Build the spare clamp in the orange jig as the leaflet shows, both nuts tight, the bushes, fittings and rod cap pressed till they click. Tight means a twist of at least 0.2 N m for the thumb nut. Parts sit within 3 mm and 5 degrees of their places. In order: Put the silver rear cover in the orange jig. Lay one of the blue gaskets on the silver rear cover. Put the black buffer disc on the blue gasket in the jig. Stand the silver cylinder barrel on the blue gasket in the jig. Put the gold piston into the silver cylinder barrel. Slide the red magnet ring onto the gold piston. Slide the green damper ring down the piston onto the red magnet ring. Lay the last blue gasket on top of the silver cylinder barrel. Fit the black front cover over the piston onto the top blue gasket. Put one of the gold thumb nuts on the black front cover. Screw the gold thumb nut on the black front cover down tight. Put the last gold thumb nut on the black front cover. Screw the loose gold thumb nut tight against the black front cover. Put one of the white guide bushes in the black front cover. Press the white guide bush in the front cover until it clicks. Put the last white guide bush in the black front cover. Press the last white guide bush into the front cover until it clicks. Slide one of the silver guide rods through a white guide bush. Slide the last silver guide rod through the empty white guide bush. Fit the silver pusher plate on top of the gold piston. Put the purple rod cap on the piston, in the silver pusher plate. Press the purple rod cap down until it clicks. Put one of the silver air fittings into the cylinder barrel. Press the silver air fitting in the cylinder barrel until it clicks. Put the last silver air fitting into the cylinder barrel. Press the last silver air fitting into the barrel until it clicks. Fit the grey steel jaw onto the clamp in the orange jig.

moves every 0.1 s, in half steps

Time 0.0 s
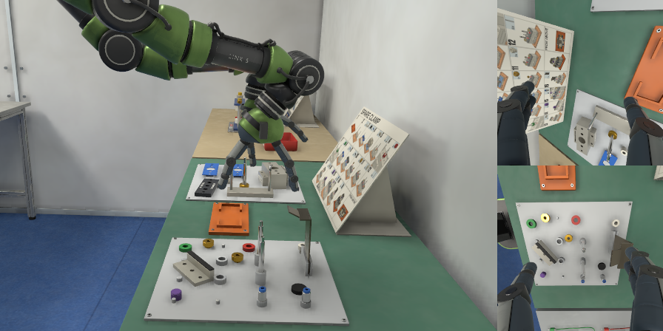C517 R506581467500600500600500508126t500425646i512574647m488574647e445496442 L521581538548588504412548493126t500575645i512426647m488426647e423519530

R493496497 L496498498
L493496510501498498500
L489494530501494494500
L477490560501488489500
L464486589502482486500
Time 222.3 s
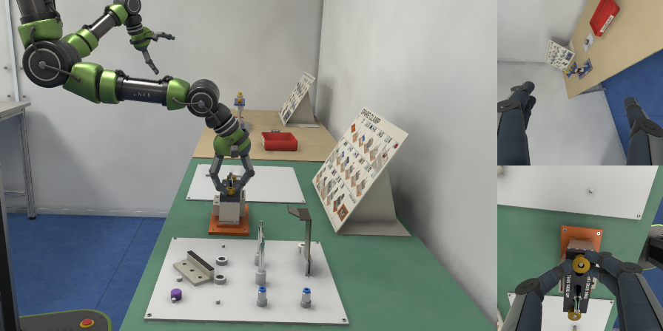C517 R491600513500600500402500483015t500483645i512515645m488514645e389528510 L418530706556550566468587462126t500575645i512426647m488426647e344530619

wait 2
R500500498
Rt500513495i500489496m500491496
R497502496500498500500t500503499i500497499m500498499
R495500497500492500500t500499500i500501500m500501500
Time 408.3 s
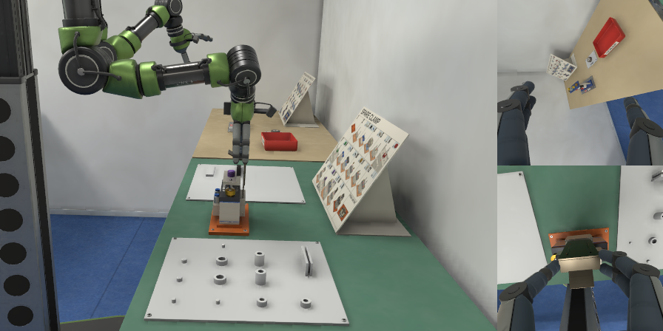C517 R497583527500600499499499400055t500463646i512535647m488536646e410530502 L456531698556550566468587462126t500575645i512426647m488426647e381530611

R496530499
hold
R498510498
hold
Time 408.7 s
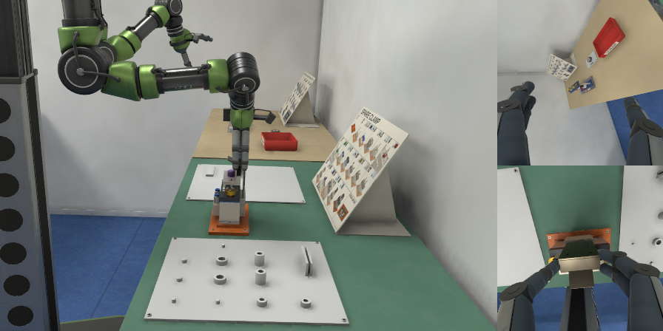C517 R496586527500600499499499400055t500463646i512535647m488536646e410530502 L456531698556550566468587462126t500575645i512426647m488426647e381530611

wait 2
Rt500501500i500499500m500500501
Ri500499500m500500501
Rt500499500i500501500m500501500
Rt500498500i500501500m500502499
Rt500497500i500503500m500503499
Rt500496500i500504500m500504500
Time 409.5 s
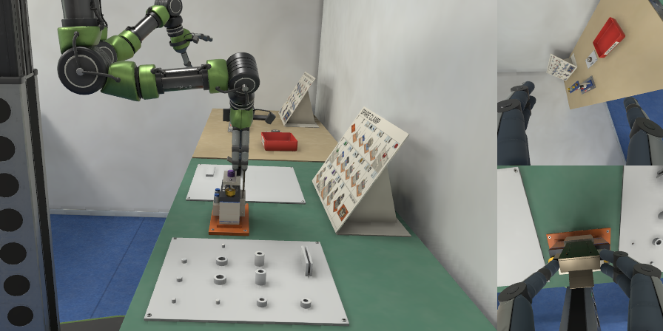C517 R496586527500600499499499400060t500460646i512537647m488538646e410530502 L456531698556550566468587462126t500575645i512426647m488426647e381530611

Rt500495500i500506500m500505500
Ri500505500
Rm500503500
hold
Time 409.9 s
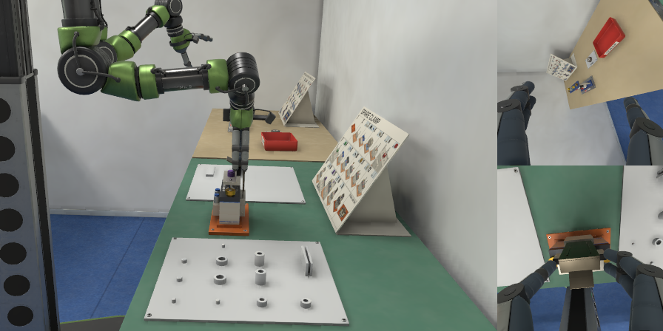C517 R496586527500600499499499400070t500456646i512543647m488543646e410530502 L456531698556550566468587462126t500575645i512426647m488426647e381530611

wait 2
R498496500
R498486498
R498474498502500500500
R498468498
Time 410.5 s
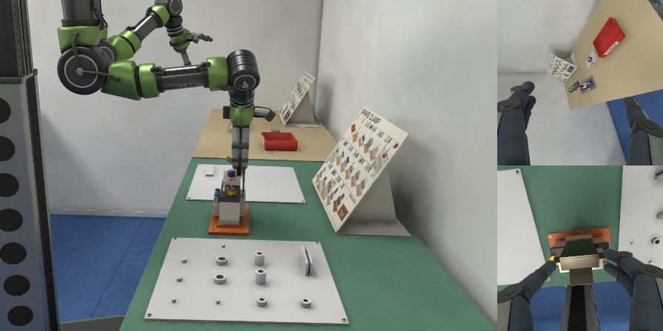C517 R496585527500600499499499400070t500456646i512543647m488543646e410530502 L456531698556550566468587462126t500575645i512426647m488426647e381530611

R498468498
hold
hold
hold
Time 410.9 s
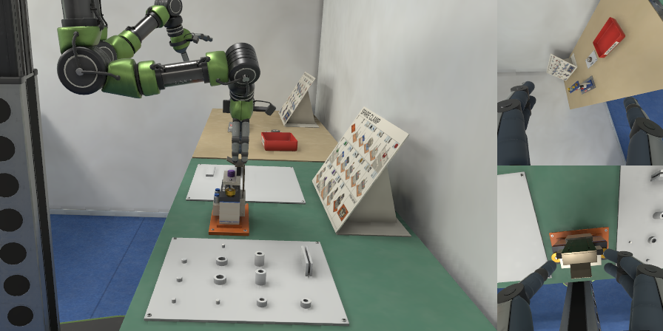C517 R496581527500600499499499400070t500456646i512543647m488543646e410530502 L456531698556550566468587462126t500575645i512426647m488426647e381530611

R500498500
hold
hold
hold
R493472493t500496500i500505500m500504500
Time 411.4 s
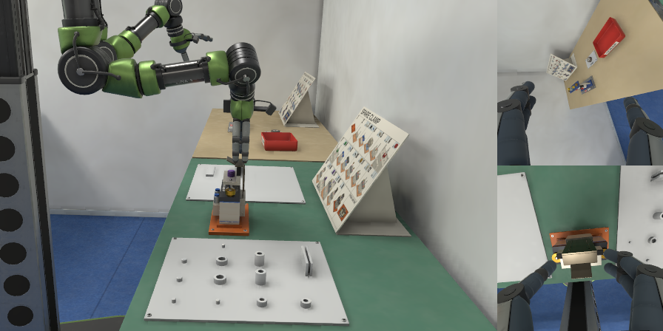C517 R496581527500600499499499400071t500456646i512543647m488543646e410530502 L456531698556550566468587462126t500575645i512426647m488426647e381530611

R483446483t500490500i500510500m500510500
R457434455
R430440429
R410454409500500502500
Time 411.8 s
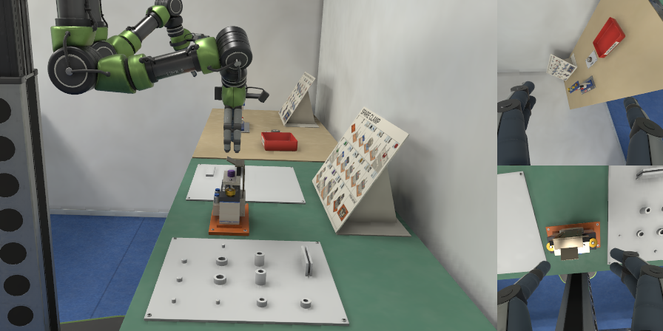C517 R490571520501600500499500400089t500446646i512552647m488552646e405530501 L456531698556550566468587462126t500575645i512426647m488426647e381530611

R403466402
R415476412
R433482431
R458490457
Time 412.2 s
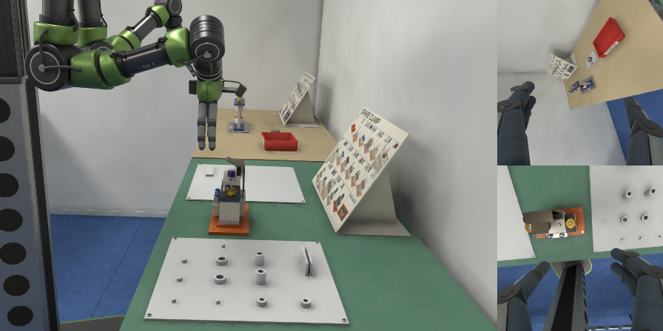C517 R478567508500600500499500400090t500446646i512553647m488553646e394529504 L456530698556550566468587462126t500575645i512426647m488426647e381530611

hold
hold
hold
R498500498500500500500
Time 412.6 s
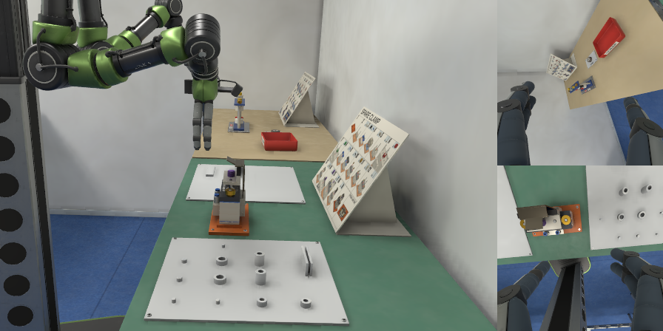C517 R475567505500600500499500400090t500446646i512553647m488553646e392529505 L456531698556550566468587462126t500575645i512426647m488426647e382530611

hold
hold
hold
hold
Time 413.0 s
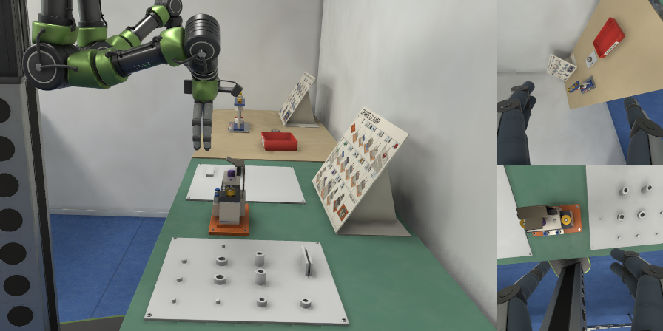C517 R475567505500600500499500400090t500446646i512553647m488553646e392529505 L456531698556550566468587462126t500575645i512426647m488426647e381530611

hold
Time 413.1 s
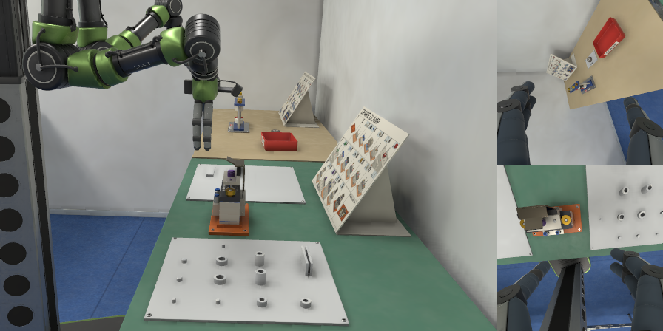C517 R475567505500600500499500400090t500446646i512553647m488553646e392529505 L456531698556550566468587462126t500575645i512426647m488426647e382530611

R498498498
done
